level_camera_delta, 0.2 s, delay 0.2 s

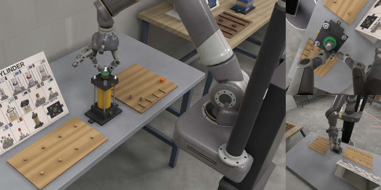R -83 881 1300, 1 100 0, -99 1 15, 19, tips 0 -22 176, 30 124 158, 0 20 178, -30 124 158. Base. Camera 1101, 6 62 79, 100 -10 0

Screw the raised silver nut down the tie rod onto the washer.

R501500499500401500491t500504500i500500500m500494500 B500500500
